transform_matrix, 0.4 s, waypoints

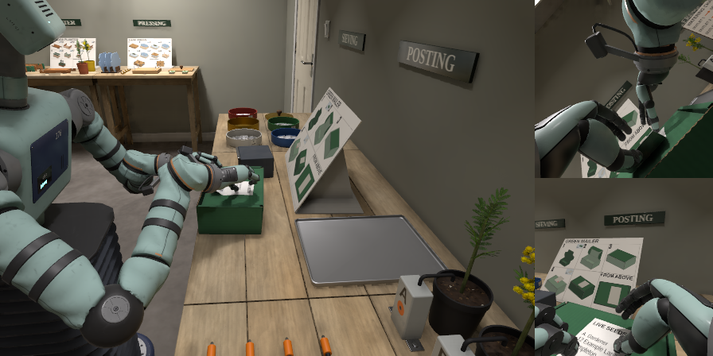R 553 21 934, 28 71 -64, 95 -13 27, 26, tips -3 16 103, 17 55 106, 3 55 105. L 479 54 933, 81 -7 -59, -58 9 -81, 25, tips 13 -19 105, 18 -56 106, 3 -56 106. Base. Camera 497 -753 1318, 13 89 -44, 99 -14 1
right matrix: -0.106 0.954 0.281 0.553 0.690 -0.133 0.712 0.021 0.716 0.269 -0.644 0.934; gripper: 0.026; thumb: -0.003 0.016 0.103; index: 0.017 0.055 0.106; middle: 0.003 0.055 0.105
left matrix: -0.113 -0.582 0.805 0.479 -0.993 0.091 -0.074 0.054 -0.030 -0.808 -0.588 0.933; gripper: 0.025; thumb: 0.013 -0.019 0.105; index: 0.018 -0.056 0.106; middle: 0.003 -0.056 0.106
base: 0.000 0.000 0.000

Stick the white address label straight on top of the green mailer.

right matrix: -0.104 0.955 0.277 0.547 0.690 -0.131 0.711 0.019 0.716 0.265 -0.646 0.935; gripper: 0.020; thumb: 0.012 0.023 0.105
left matrix: -0.115 -0.583 0.804 0.480 -0.993 0.082 -0.082 0.055 -0.018 -0.808 -0.588 0.932; gripper: 0.026; index: 0.018 -0.057 0.106; middle: 0.003 -0.057 0.106
